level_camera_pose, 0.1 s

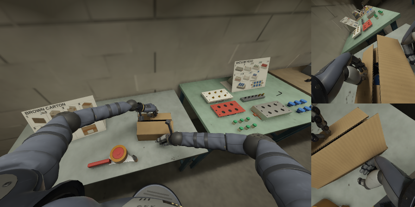R 18 717 315, -77 64 -1, 52 63 58, 16, tips 15 31 124, 21 61 125, 4 63 126, -13 63 122, -28 65 109. L -16 649 477, 16 98 9, -89 18 -43, 7, tips 14 -37 123, 21 -59 126, 4 -59 125, -13 -60 122, -28 -62 109. Base. Head 9 47. Camera 1572, 0 73 68, 100 0 0
R504679329423564499552563558016t500500500i500500500m500500500r500500500l500500500 L496662369516598509411518457007t500500500i500500500m500500500r500500500l500500500 B500500500 E500500

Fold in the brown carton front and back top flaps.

R504679329423564499552563558017i500503500m499500500 L496668368516598508411518457014t507507502
